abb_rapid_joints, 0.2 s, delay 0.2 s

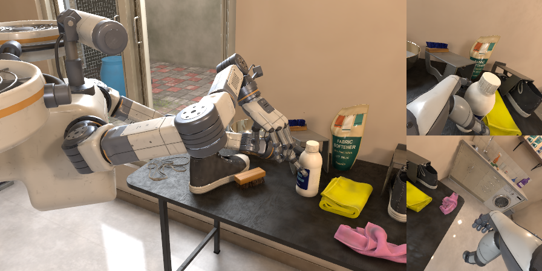R joints 110 35 -91 98 -108 110 -77, 490 -169 290, 0 0 -100, 67 -74 0, 58, tips 15 11 124, 21 83 125, 4 83 125, -12 84 122, -28 86 109. L joints 56 2 -51 45 -10 -41 128, 719 24 105, 65 -53 -55, -63 -77 0, 96, tips 15 9 124, 21 -101 125, 4 -102 125, -12 -103 122, -28 -102 104. Torso joints 479. Camera 144 -908 711, 21 88 -43, 97 -24 -2
T_ROB_R: MoveAbsJ [110.5,35.0,-90.8,97.5,-108.2,109.7,-77.5], vmax, fine, tool0;
T_ROB_R: g_MoveTo 57.6;
T_ROB_R: Set_thumb [15.1,10.6,124.4];
T_ROB_R: Set_index [20.6,82.9,125.1];
T_ROB_R: Set_middle [4.2,83.4,125.3];
T_ROB_R: Set_ring [-12.3,84.3,121.6];
T_ROB_R: Set_little [-27.8,85.7,109.5];
T_ROB_L: MoveAbsJ [56.5,1.7,-50.8,44.9,-10.0,-41.0,128.1], vmax, fine, tool0;
T_ROB_L: g_MoveTo 95.8;
T_ROB_L: Set_thumb [15.2,9.0,123.9];
T_ROB_L: Set_index [21.0,-101.2,125.3];
T_ROB_L: Set_middle [4.1,-102.5,125.3];
T_ROB_L: Set_ring [-12.5,-102.8,121.6];
T_ROB_L: Set_little [-28.2,-102.1,103.5];
Set_torso [479.3];

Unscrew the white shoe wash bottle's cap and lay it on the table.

T_ROB_R: MoveAbsJ [110.5,35.0,-90.8,97.5,-108.2,109.6,-77.5], vmax, fine, tool0;
T_ROB_R: g_MoveTo 57.9;
T_ROB_R: Set_thumb [15.3,10.8,124.5];
T_ROB_R: Set_index [20.6,82.7,125.1];
T_ROB_R: Set_middle [4.1,83.2,125.3];
T_ROB_R: Set_ring [-12.3,84.5,121.6];
T_ROB_R: Set_little [-27.8,85.5,109.5];
T_ROB_L: MoveAbsJ [62.1,-7.7,-51.1,22.0,-16.7,-29.7,135.8], vmax, fine, tool0;
T_ROB_L: g_MoveTo 81.8;
T_ROB_L: Set_thumb [15.2,1.3,125.3];
T_ROB_L: Set_index [21.0,-97.0,125.5];
T_ROB_L: Set_middle [4.1,-99.4,125.3];
T_ROB_L: Set_ring [-12.5,-94.9,121.6];
T_ROB_L: Set_little [-28.2,-95.6,106.4];
